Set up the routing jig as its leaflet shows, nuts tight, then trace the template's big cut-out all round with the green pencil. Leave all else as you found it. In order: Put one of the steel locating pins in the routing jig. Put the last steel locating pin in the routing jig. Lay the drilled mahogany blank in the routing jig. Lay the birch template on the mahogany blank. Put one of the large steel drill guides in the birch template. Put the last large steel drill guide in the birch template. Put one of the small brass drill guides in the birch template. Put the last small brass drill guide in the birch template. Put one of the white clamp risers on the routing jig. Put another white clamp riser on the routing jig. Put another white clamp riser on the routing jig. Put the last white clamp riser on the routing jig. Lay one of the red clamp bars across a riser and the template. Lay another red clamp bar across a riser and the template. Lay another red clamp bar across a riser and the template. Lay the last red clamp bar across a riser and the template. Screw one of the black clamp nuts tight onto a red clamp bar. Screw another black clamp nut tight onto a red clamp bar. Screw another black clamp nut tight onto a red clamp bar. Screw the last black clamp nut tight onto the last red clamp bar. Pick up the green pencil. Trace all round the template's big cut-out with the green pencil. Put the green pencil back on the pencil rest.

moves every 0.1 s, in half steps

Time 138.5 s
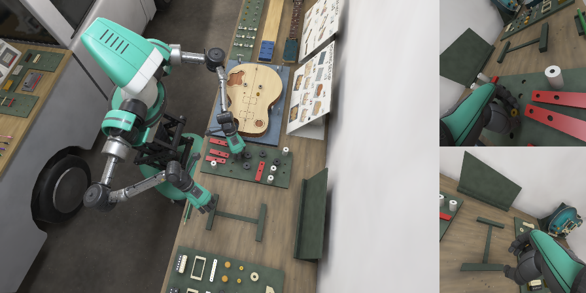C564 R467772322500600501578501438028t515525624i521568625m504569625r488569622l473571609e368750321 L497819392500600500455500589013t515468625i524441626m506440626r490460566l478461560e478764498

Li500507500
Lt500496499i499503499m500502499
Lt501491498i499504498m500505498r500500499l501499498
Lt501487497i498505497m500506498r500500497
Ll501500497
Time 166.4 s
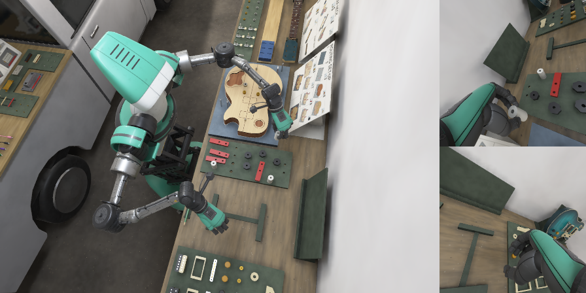C564 R479772303500600501578500438028t515525624i521568625m504569625r488569622l473571609e380750301 L549786405501600500448500586018t514471624i524438626m506438625r490457556l478458551e491751492

L518498609501492502500e481506580
L521498608499494502500e479504573
L520504606499494502500t502488497i499507498m500506498
L520502604502494501500t501489497i499506498m500505498
L522500604502492501500t501490497
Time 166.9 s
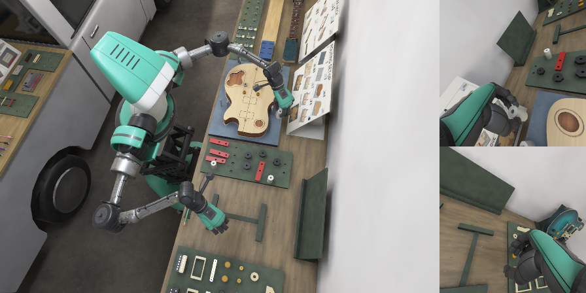C564 R479772303500600501578500438028t515525624i521568625m504569625r488569622l473571609e380750301 L554786431501600500443500582018t515471624i524438626m506438625r490457556l478458551e485753512

L520498606500492500500
L519498607500494500500e471498550
L520498606500494500500e473496544
L519496607502492501500e472498540
L519496607502492501500e474502534
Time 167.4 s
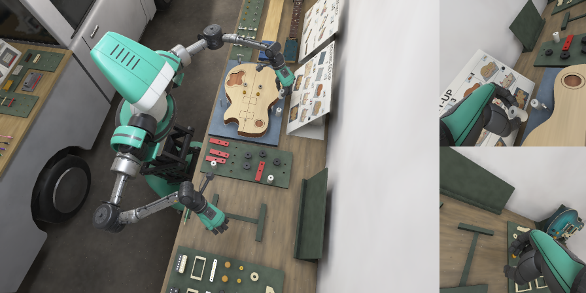C564 R479772303500600501578500438028t515525624i521568625m504569625r488569622l473571609e381750301 L559786461501600500438500578018t514471624i524438625m506438625r490457556l478458551e477753526

L518498605500494500500e475502530
L516502604499494502500e478500525
L518502605499492502500e481496522
L520500606502492501500
L519502607502494501500
